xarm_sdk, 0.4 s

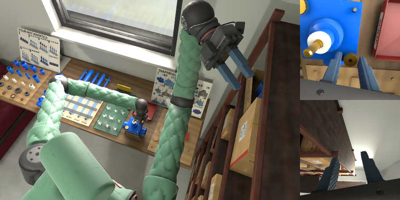R 423 -305 1091, -63 -76 -13, 4 -19 98, 40. L 661 106 118, 0 0 -100, 100 -6 0, 31. Base. Camera 46 -250 1482, 49 23 -84, 44 -90 1
right.set_servo_cartesian([422.8, -305.1, 1090.8, 97.5, 8.7, -38.5])
right.set_gripper_position(313)
left.set_servo_cartesian([660.9, 105.6, 117.8, 179.8, 0.0, 86.8])
left.set_gripper_position(237)
base.move(0.0, 0.0, 0.0)

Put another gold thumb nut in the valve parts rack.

right.set_servo_cartesian([422.7, -305.2, 1090.8, 97.5, 8.7, -38.5])
left.set_servo_cartesian([661.6, 106.3, 117.5, 180.2, 0.0, 33.3])
